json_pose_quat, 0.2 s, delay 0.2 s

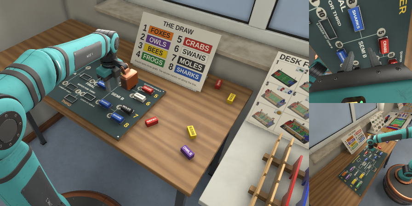R 516 288 868, 0 0 -100, 99 14 0, 42. Camera 108 -400 1556, 49 51 -71, 72 -69 0
{"arm": {"position": [0.516, 0.288, 0.868], "rotation": [0.003, -0.656, -0.755, -0.001], "gripper": 0.042}}

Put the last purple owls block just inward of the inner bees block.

{"arm": {"position": [0.518, 0.160, 0.874], "rotation": [-0.002, -0.687, -0.726, 0.001]}}
